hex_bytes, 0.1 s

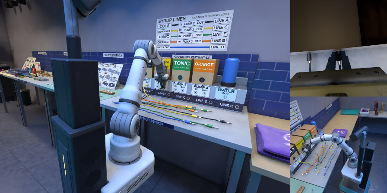R 167 243 1219, 24 91 34, 83 -1 -56, 15. Base. Camera 348, 1 27 96, 100 -4 0

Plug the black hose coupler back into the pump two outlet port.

7FB7FE7FC800800800FEE800800800
